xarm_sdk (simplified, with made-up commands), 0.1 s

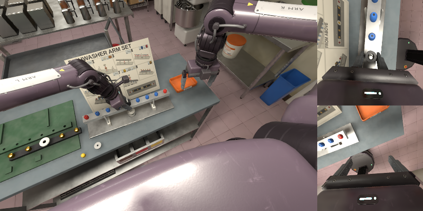R 419 -332 1022, -1 0 -100, -26 -97 0, 110. L 518 -28 901, 0 -37 -93, -100 0 0, 36. Base. Camera 122 -29 1477, 49 -21 -85, -39 -92 0
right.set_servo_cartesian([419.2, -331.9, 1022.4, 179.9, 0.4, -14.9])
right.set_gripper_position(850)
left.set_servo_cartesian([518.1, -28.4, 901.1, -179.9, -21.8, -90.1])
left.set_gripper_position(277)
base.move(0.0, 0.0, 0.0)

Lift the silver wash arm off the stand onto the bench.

right.set_servo_cartesian([418.4, -332.0, 1022.6, 179.9, 0.3, -14.9])
left.set_servo_cartesian([518.4, -28.6, 948.6, -179.9, -22.1, -90.1])
left.set_gripper_position(0)
